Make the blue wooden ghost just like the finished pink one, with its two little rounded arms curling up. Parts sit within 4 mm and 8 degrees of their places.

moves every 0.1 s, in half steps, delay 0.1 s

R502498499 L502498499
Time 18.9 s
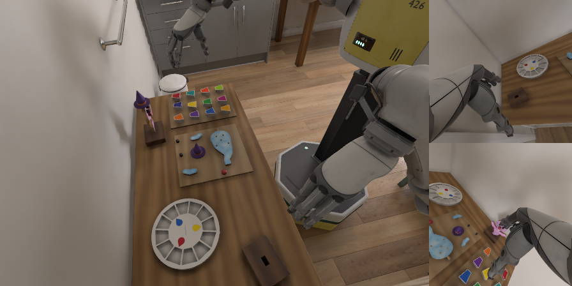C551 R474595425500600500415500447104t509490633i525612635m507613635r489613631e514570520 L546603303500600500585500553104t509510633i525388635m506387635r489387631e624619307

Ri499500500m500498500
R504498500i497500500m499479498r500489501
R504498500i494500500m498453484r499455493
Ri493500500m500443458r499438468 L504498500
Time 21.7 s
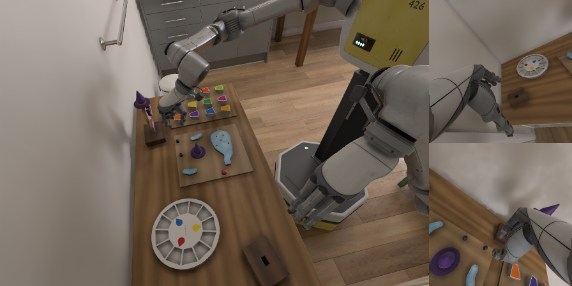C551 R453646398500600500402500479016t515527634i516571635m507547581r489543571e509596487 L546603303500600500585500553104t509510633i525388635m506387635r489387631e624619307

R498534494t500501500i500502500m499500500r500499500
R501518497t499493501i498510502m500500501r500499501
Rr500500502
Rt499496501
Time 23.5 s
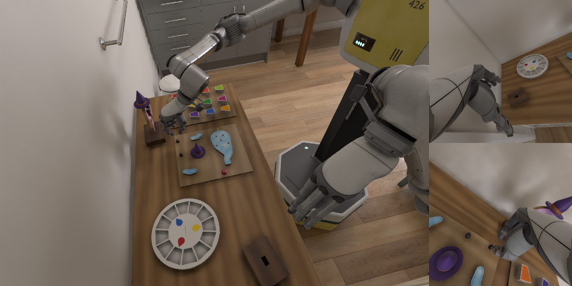C551 R452655397500600500402500479005t516536633i517566634m507547579r489543570e510600485 L546603303500600500585500553104t509510633i525388635m506387635r489387631e624619307

R501534502t499495501i499504501m500500502r500500502
R501534502500502500500
R501530502r500500501e508520488
R501520504500500500500
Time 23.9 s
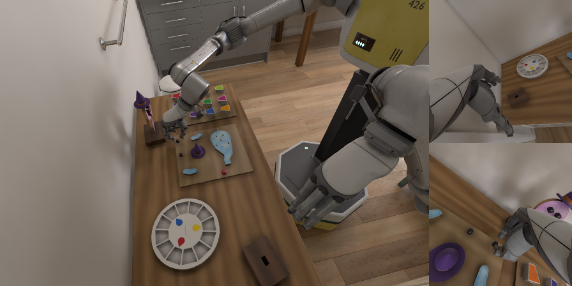C551 R452663398500600500402500480010t516532634i516570635m507547580r489544571e511602484 L546603303500600500585500553104t509510633i525388635m506387635r489387631e624619307

R501512502
hold
R503500501
hold
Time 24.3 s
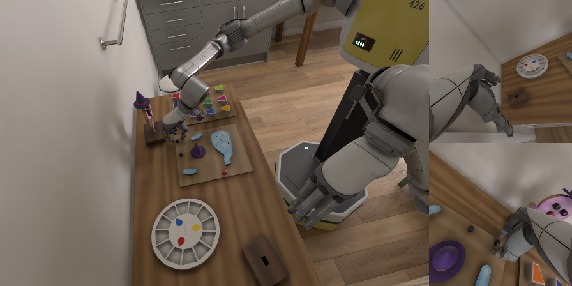C551 R451665398500600500402500480011t515531634i516570635m507547581r489544571e512604483 L546603303500600500585500553104t509510633i525388635m506387635r489387631e624619307

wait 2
R503500501
hold
R502502499
hold
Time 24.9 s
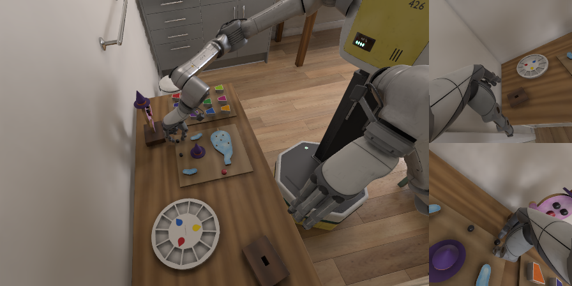C551 R451666398500600500402500480011t515531634i516570635m507547581r489544571e512605484 L546603303500600500585500553104t509510633i525388635m506387635r489387631e624619307

R502500499
R503500501
hold
R503500501
R503502501
R503498501
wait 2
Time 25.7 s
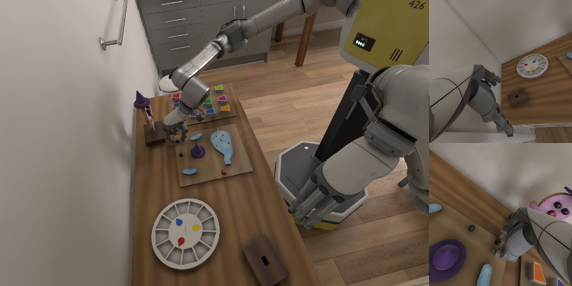C551 R451666398500600500402500480011t515531634i516570635m507547581r489544571e513605483 L546603303500600500585500553104t509510633i525388635m506387635r489387631e624619307

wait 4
Rt500504500i500497500
Rt501505500
Ri501496500
Rt501504500i501496500
Rt500504500
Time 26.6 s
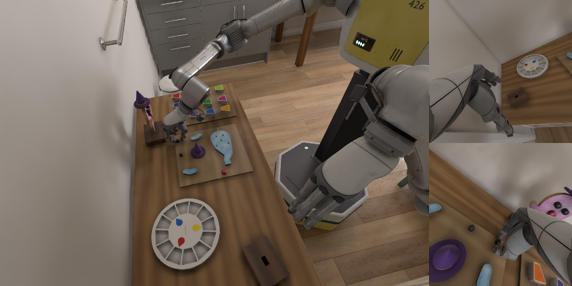C551 R451666398500600500402500480006t516535634i517567635m507547581r489544571e513605483 L546603303500600500585500553104t509510633i525388635m506387635r489387631e624619307

Rt501504500i500501500
Rt501504500
Rt500503499i500496499m500500499
Rt500506498i501490498m500500497r500500497
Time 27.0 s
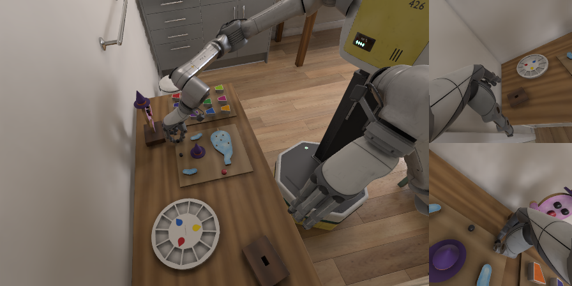C551 R451666398500600500402500480002t517539635i517567635m507547581r489544571e513605483 L546603303500600500585500553104t509510633i525388635m506387635r489387631e624619307

Rt500508497i501488497m500500496
Rt501510497i502489497m500500496r500500497
Rt501511497i502489497m500500497r500500497
Rt501511497m500500497r500500497
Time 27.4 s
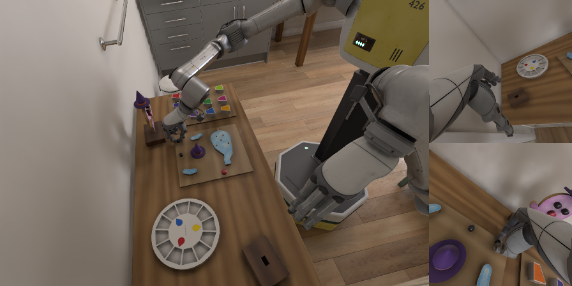C551 R451666398500600500402500480001t517539634i517564635m507547577r489544568e513605483 L546603303500600500585500553104t509510633i525388635m506387635r489387631e624619307

Rt500511496m500500497r500500497
Rt500508497i501492497m500500497r500501497
Rt500504499i500496499m500500497r500501497
Rt500504499r500501498
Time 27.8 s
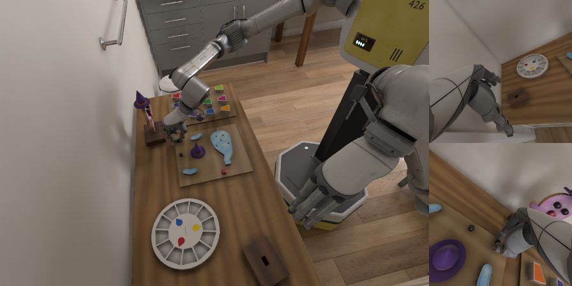C551 R451666398500600500402500480000t517539634i517564635m507548573r489544564e513605483 L546603303500600500585500553104t509510633i525388635m506387635r489387631e624619307

Rt500505499r500501500
R503498501t500505499
R503492501t500505499m500500501r500500501
R503486501t500505498
